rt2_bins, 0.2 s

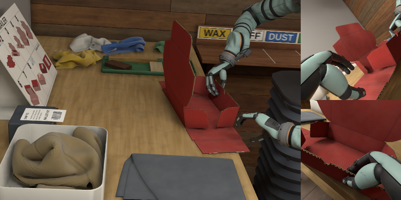R 350 -88 45, -15 48 -86, 97 22 -5, 0, tips 13 35 104, 18 44 105, 5 46 105. L 308 216 58, 48 -53 -70, -65 32 -69, 44, tips 13 -11 105, 18 -68 105, 3 -68 105. Base. Camera 615 1386 645, -2 -92 -40, -100 -1 7

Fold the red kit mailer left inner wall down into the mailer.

0 128 128 128 128 128 128 255 128 128 128 128 128 128 128 128 128 119 136 123 139 105 122 115 128 128 128 128 128 128 128 128 128 128 128 128
